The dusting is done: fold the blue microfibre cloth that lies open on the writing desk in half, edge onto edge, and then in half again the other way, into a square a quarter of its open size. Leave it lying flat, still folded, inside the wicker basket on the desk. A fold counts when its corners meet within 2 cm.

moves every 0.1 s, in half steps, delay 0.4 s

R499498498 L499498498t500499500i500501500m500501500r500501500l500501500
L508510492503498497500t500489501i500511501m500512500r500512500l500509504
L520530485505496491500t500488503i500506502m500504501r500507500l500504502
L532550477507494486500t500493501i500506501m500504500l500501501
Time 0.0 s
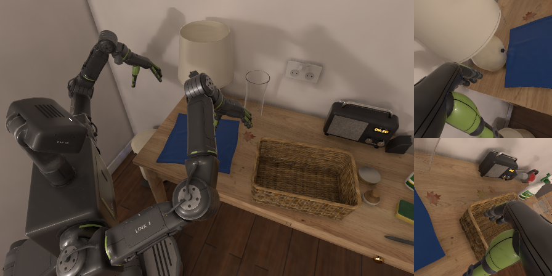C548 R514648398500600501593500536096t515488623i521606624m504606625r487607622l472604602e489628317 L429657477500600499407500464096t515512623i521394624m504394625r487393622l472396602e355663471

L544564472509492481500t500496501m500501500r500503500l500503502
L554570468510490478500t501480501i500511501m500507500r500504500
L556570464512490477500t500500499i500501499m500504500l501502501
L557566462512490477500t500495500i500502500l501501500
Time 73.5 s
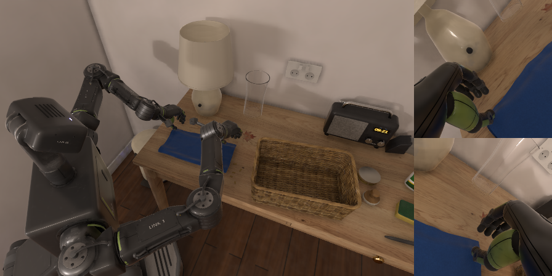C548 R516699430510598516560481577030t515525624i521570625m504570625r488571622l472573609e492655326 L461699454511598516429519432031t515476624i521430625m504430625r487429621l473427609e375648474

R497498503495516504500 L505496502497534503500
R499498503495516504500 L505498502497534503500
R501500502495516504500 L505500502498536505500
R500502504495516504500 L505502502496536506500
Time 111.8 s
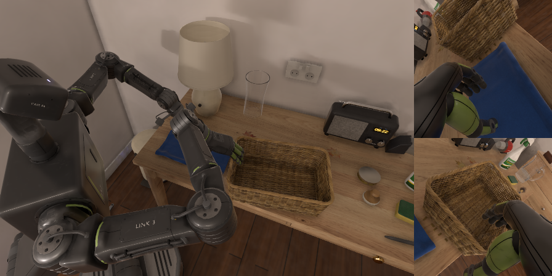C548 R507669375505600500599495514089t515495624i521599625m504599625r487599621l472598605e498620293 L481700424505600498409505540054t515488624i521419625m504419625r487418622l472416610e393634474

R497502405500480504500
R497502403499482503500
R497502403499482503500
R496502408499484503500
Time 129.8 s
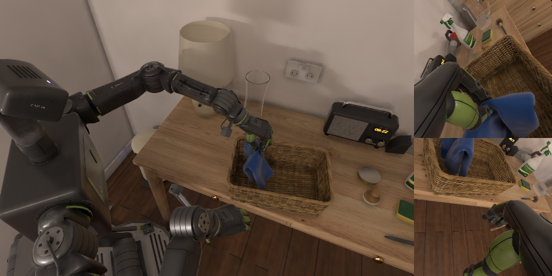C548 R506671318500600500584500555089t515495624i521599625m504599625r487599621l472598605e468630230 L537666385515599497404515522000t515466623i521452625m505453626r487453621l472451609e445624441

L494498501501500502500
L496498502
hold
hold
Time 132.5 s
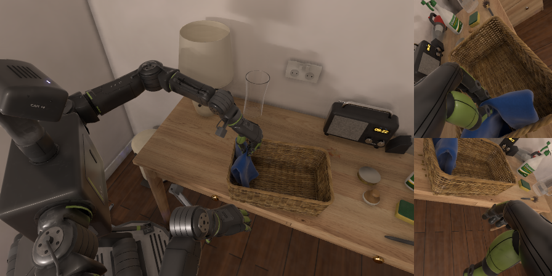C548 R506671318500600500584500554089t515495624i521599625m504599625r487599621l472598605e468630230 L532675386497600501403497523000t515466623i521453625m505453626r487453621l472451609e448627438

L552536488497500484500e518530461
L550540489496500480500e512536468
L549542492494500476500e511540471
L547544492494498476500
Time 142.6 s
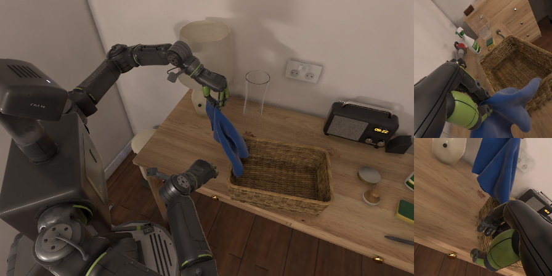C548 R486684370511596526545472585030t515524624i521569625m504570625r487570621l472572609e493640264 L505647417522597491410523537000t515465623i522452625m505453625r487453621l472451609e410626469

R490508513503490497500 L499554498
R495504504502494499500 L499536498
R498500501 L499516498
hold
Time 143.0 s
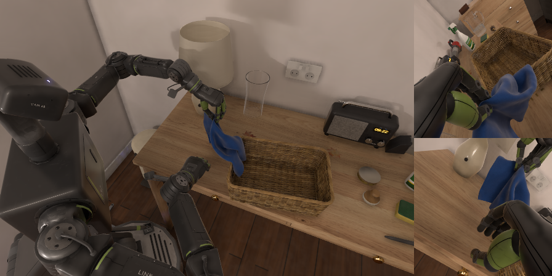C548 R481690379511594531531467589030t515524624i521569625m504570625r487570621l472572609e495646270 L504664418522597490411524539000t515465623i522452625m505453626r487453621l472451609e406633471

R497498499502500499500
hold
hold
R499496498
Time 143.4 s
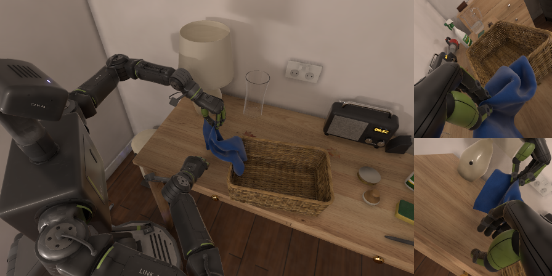C548 R481691380510594532529466590030t515524624i521569625m504570625r487570621l472572609e495647270 L504669418522597490411524539000t515465623i522452625m505453626r487453621l472451609e406635471

L497498497
hold
hold
L499498498
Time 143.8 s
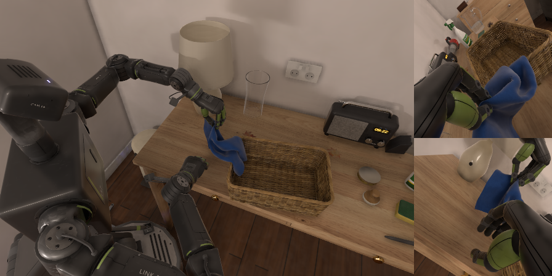C548 R481691380510594533529466589030t515524624i521569625m504570625r487570621l472572609e495647270 L504669418522597490411524539000t515465623i522452625m505453626r487453621l472451609e406635471

hold
hold
hold
hold
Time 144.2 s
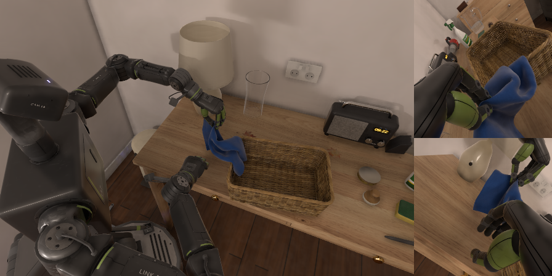C548 R481691380510594533529466589030t515524624i521569625m504570625r487570621l472572609e495647270 L504669418522597490411524539000t515465623i522452625m505453626r487453621l472451609e406635471

hold
hold
hold
hold
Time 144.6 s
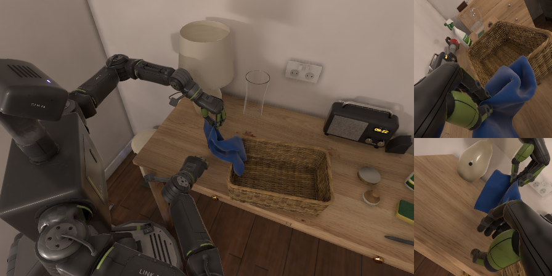C548 R481691380510594533529466589030t515524624i521569625m504570625r487570621l472572609e495647270 L504669418522597490411524539000t515465623i522452625m505453626r487453621l472451609e406635471

hold
hold
hold
hold
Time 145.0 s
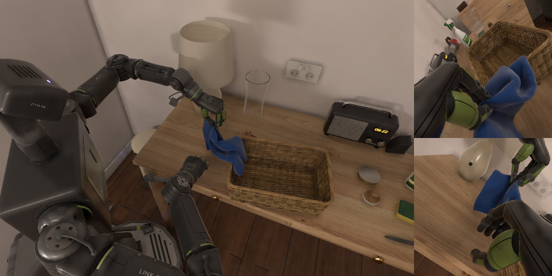C548 R481691380510594533529466589030t515524624i521569625m504570625r487570621l472572609e495647270 L504669418522597490411524539000t515465623i522452625m505453626r487453621l472451609e406635471

hold
hold
hold
hold
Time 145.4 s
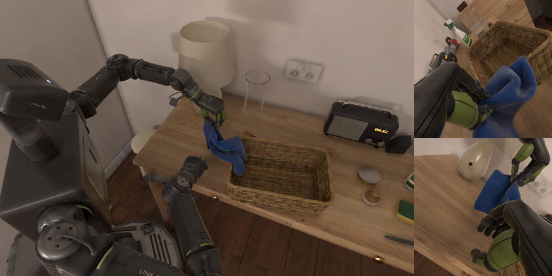C548 R481691380510594533529466589030t515524624i521569625m504570625r487570621l472572609e495647270 L504669418522597490411524539000t515465623i522452625m505453626r487453621l472451609e406635471

hold
hold
hold
hold
hold
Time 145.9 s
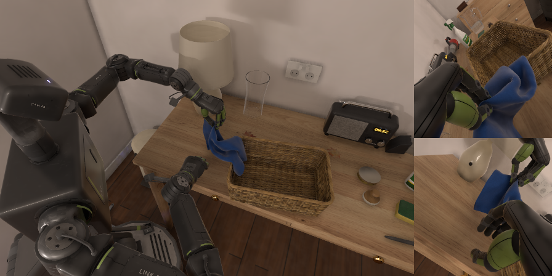C548 R481691380510594533529466589030t515524624i521569625m504570625r487570621l472572609e495647270 L504669418522597490411524539000t515465623i522452625m505453626r487453621l472451609e406635471

hold
hold
hold
L497480499
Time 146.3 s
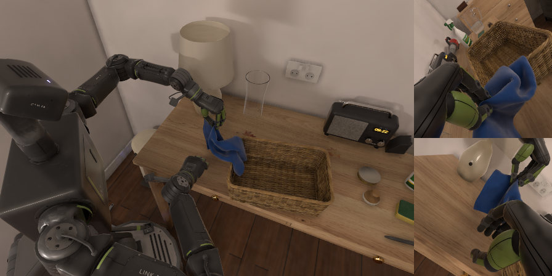C548 R481691380510594533529466589030t515524624i521569625m504570625r487570621l472572609e495647270 L504669418522597490411524539000t515465623i522452625m505453626r487453621l472451609e406635471

L497460499
L496438500
L493426499
L488422503
L485424505501502497500
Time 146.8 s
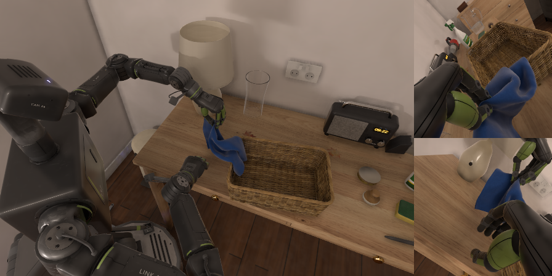C548 R481691380510594533529466589030t515524624i521569625m504570625r487570621l472572609e495647270 L504664418522597490411524539000t515465623i522452625m505453626r487453621l472451609e406634471

L477426508500500496500e484470503
L472432510498500496500
L464454513
L461480515498500496500
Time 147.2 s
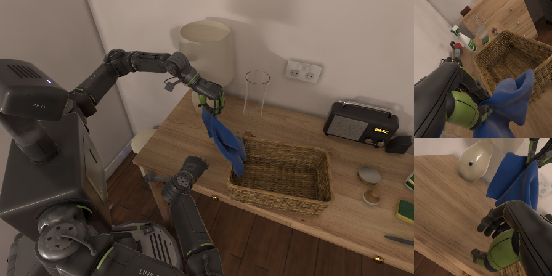C548 R481691380510594533529466589030t515524624i521569625m504570625r487570621l472572609e495647270 L502650419523597490411525539000t515465623i522452625m505453626r487453621l472451609e406628471

L467502510
L479512507
L492510501
hold
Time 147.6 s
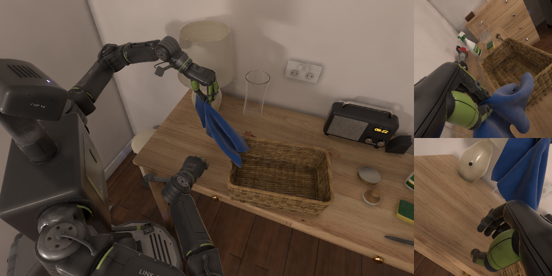C548 R481691380510594533529466589030t515524624i521569625m504570625r487570621l472572609e495647270 L494640422526596489412528539000t515465623i522452625m505453626r487453621l472451609e399625473

L498498496
hold
hold
hold
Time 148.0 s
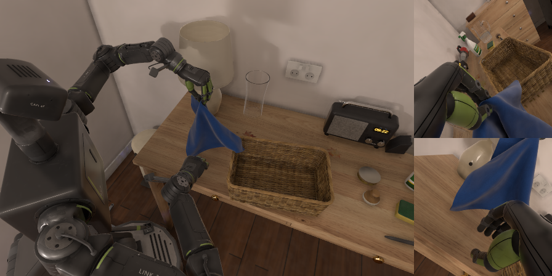C548 R481691380510594533529466589030t515524624i521569625m504570625r487570621l472572609e495647270 L492642423526596489412528539000t515465623i522452625m505453626r487453621l472451609e396627474

hold
L500498496
hold
hold
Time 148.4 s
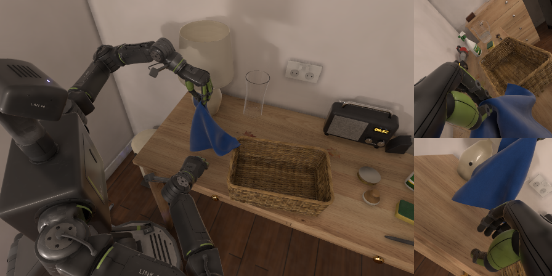C548 R481691380510594533529466589030t515524624i521569625m504570625r487570621l472572609e495647270 L492642423526596489412528539000t515465623i522452625m505453626r487453621l472451609e396627474

hold
hold
hold
hold
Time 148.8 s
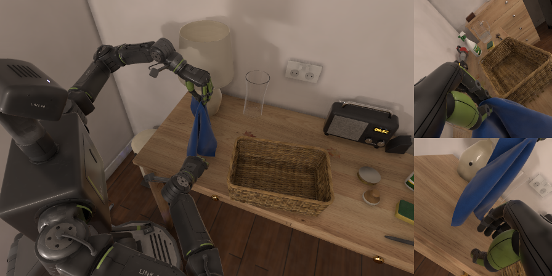C548 R481691380510594533529466589030t515524624i521569625m504570625r487570621l472572609e495647270 L492642423526596489412528539000t515465623i522452625m505453626r487453621l472451609e396627474

hold
hold
hold
hold
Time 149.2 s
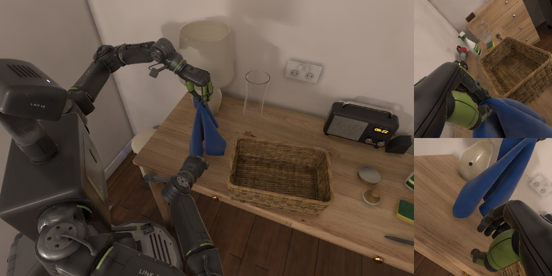C548 R481691380510594533529466589030t515524624i521569625m504570625r487570621l472572609e495647270 L492642423526596489412528539000t515465623i522452625m505453626r487453621l472451609e396627474

hold
hold
hold
hold
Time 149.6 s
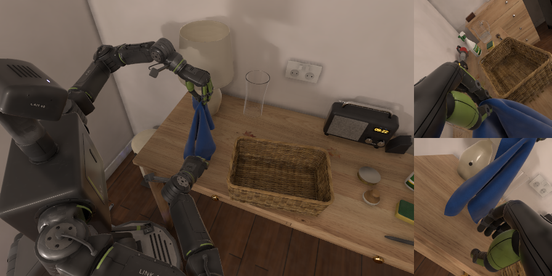C548 R481691380510594533529466589030t515524624i521569625m504570625r487570621l472572609e495647270 L492642423526596489412528539000t515465623i522452625m505453626r487453621l472451609e396627474

hold
hold
hold
hold
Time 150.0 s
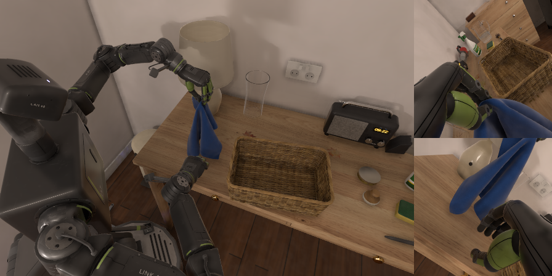C548 R481691380510594533529466589030t515524624i521569625m504570625r487570621l472572609e495647270 L492642423526596489412528539000t515465623i522452625m505453626r487453621l472451609e396627474

hold
hold
hold
hold
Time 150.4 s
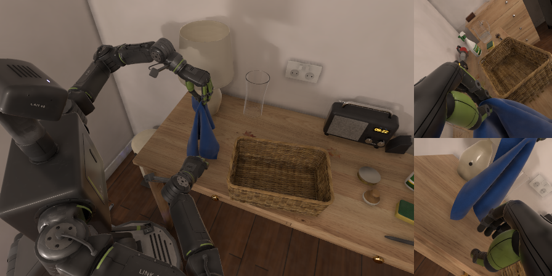C548 R481691380510594533529466589030t515524624i521569625m504570625r487570621l472572609e495647270 L492642423526596489412528539000t515465623i522452625m505453626r487453621l472451609e396627474

hold
hold
hold
hold
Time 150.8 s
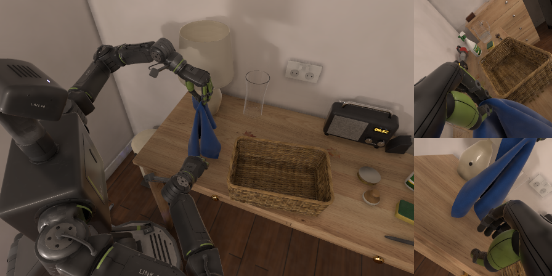C548 R481691380510594533529466589030t515524624i521569625m504570625r487570621l472572609e495647270 L492642423526596489412528539000t515465623i522452625m505453626r487453621l472451609e396627474

hold
hold
hold
hold
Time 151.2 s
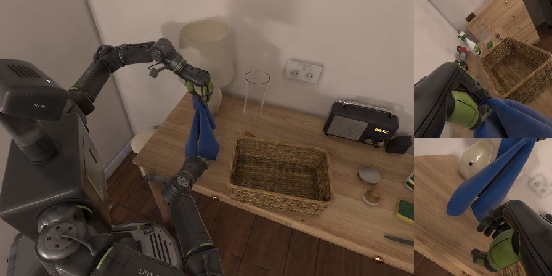C548 R481691380510594533529466589030t515524624i521569625m504570625r487570621l472572609e495647270 L492642423526596489412528539000t515465623i522452625m505453626r487453621l472451609e396627474

hold
hold
hold
hold
